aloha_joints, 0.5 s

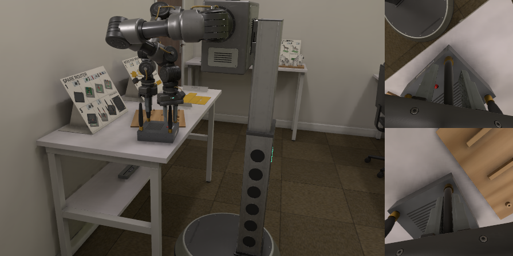R joints 96 -6 -132 97 -47 2 -162, 446 -23 116, 0 0 -100, -11 -99 0, 11. L joints 86 0 -125 130 -65 -25 167, 290 92 116, 0 0 -100, 75 66 0, 34. Torso joints 855. Base. Camera -197 1456 596, 25 -91 -34, -96 -28 2
[1.506, 0.007, -2.174, 2.270, -1.127, -0.432, 2.909, 0.31, 1.678, -0.110, -2.308, 1.690, -0.817, 0.027, -2.835, 0.10, 0.855, 0.000, 0.000, 0.000]

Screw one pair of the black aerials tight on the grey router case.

[1.506, 0.008, -2.174, 2.270, -1.127, -0.432, 2.906, 0.00, 1.677, -0.110, -2.308, 1.689, -0.818, 0.027, -2.831, 0.00, 0.855, 0.000, 0.000, 0.000]
